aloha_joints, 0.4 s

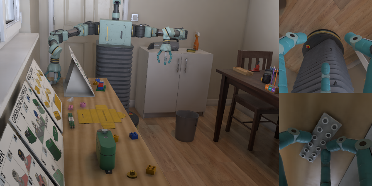R joints 77 47 -88 59 -128 99 84, 573 -451 12, -4 -7 -100, 20 98 -8, 22, tips 0 -35 135, 6 7 132, -12 7 130. L joints 89 83 -82 129 -125 117 1, 331 394 156, 0 0 -100, 99 -11 0, 76, tips 0 46 147, 39 -23 147, -40 -23 146. Torso joints 253. Base. Camera 2674 -160 598, -95 15 -29, 13 99 7
[1.559, 1.441, -1.439, 2.257, -2.187, 2.047, 0.020, 0.53, 0.000, 0.046, 0.147, 0.039, -0.023, 0.147, -0.040, -0.023, 0.146, 1.344, 0.816, -1.529, 1.026, -2.233, 1.724, 1.469, 0.16, 0.000, -0.035, 0.135, 0.006, 0.007, 0.132, -0.012, 0.007, 0.130, 0.253, 0.000, 0.000, 0.000]

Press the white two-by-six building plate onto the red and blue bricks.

[1.559, 1.441, -1.439, 2.257, -2.187, 2.047, 0.020, 0.54, 0.000, 0.046, 0.147, 0.040, -0.023, 0.147, -0.039, -0.022, 0.147, 1.330, 0.814, -1.536, 1.013, -2.238, 1.715, 1.466, 0.05, 0.000, -0.029, 0.132, 0.003, 0.001, 0.129, -0.012, 0.007, 0.129, 0.253, 0.000, 0.000, 0.000]
